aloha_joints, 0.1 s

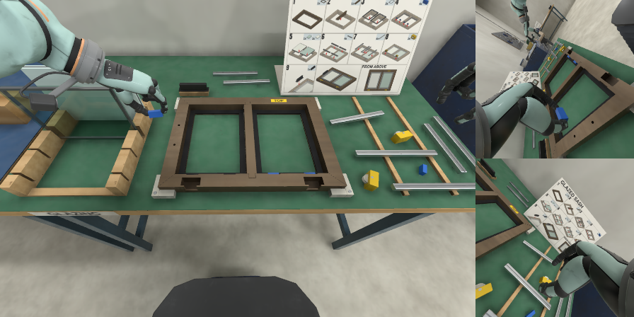R joints 49 129 -33 122 121 -53 42, 442 -400 199, 1 0 -100, 100 0 1, 25, tips 12 13 105, 13 65 105, 6 37 62. L joints 75 76 -44 112 129 -73 -14, 494 164 155, 20 -5 -98, -12 99 -7, 13, tips 12 -22 104, 12 -57 105, 5 -38 53. Torso joints 177. Base. Camera 181 -2 431, 56 -2 -83, -3 -100 1
[1.316, 1.327, -0.766, 1.961, 2.253, -1.275, -0.238, 0.16, 0.012, -0.022, 0.104, 0.012, -0.057, 0.105, 0.005, -0.038, 0.053, 0.854, 2.252, -0.579, 2.121, 2.114, -0.929, 0.730, 0.31, 0.012, 0.013, 0.105, 0.013, 0.065, 0.105, 0.006, 0.037, 0.062, 0.177, 0.000, 0.000, 0.000]

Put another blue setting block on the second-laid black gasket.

[1.312, 1.320, -0.766, 1.975, 2.233, -1.263, -0.236, 0.00, 0.013, -0.040, 0.099, 0.015, -0.041, 0.100, 0.005, -0.038, 0.053, 0.861, 2.261, -0.587, 2.127, 2.118, -0.923, 0.725, 0.31, 0.012, 0.013, 0.105, 0.013, 0.065, 0.105, 0.006, 0.037, 0.061, 0.177, 0.000, 0.000, 0.000]
